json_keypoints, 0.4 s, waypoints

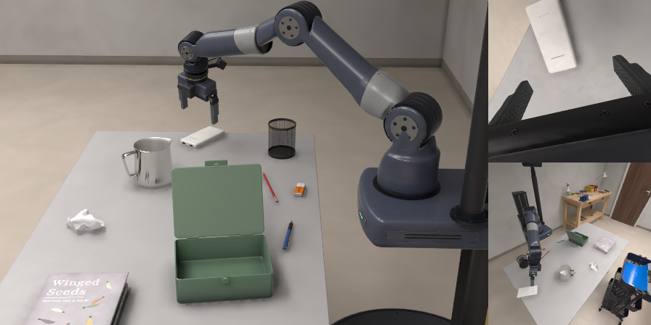R 614 -364 121, 0 -27 -96, -80 58 -16, 110. Camera 368 1576 887, 5 -90 -43, -100 -6 -1
{"arm": {"points": [614.0, -331.5, 236.7, 665.8, -401.2, 131.5, 561.9, -325.9, 110.7]}}

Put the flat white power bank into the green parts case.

{"arm": {"points": [643.9, -337.3, 210.7, 687.5, -417.2, 109.0, 582.0, -343.9, 89.2]}}
